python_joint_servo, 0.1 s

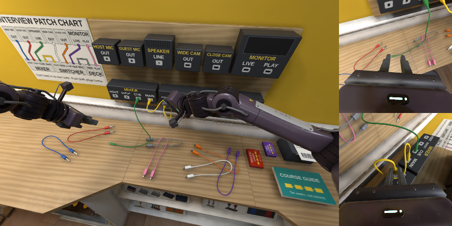R joints 68 42 -71 105 -37 -26 155, 617 -8 240, 66 52 -54, 14 63 77, 10. L joints 80 77 -75 108 -61 1 87, 549 294 227, 47 -33 -82, -57 -82 0, 28. Torso joints 743. Base. Head -2 44. Camera 137 -2 657, 72 -3 -70, -4 -100 0
right.servo_j([1.187, 0.734, -1.247, 1.824, -0.647, -0.461, 2.704])
right.gripper.move(0.010)
left.servo_j([1.399, 1.337, -1.311, 1.885, -1.062, 0.026, 1.514])
left.gripper.move(0.028)
torso.move(0.743)
base.move(0.000, 0.000, 0.000)
head.move(-0.042, 0.768)

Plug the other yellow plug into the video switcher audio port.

right.servo_j([1.188, 0.730, -1.247, 1.813, -0.647, -0.458, 2.700])
right.gripper.move(0.000)
left.servo_j([1.399, 1.334, -1.311, 1.882, -1.062, 0.026, 1.513])
